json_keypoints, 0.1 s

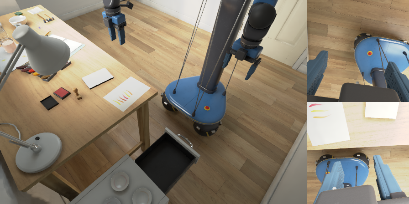R 621 -192 468, 0 0 -100, 13 -99 0, 50. L 385 308 441, 0 0 -100, 0 -100 0, 94. Camera 1037 473 924, -45 -46 -77, -71 70 0
{"right": {"points": [620.8, -192.4, 588.3, 616.4, -157.8, 468.3, 625.3, -227.1, 468.4]}, "left": {"points": [385.1, 307.6, 560.6, 385.0, 250.6, 440.6, 385.1, 364.6, 440.7]}}

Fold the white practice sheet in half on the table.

{"right": {"points": [627.4, -181.7, 595.0, 618.1, -149.2, 475.0, 636.6, -214.3, 475.0]}, "left": {"points": [384.9, 307.6, 560.8, 384.8, 250.7, 440.8, 384.9, 364.7, 440.8]}}
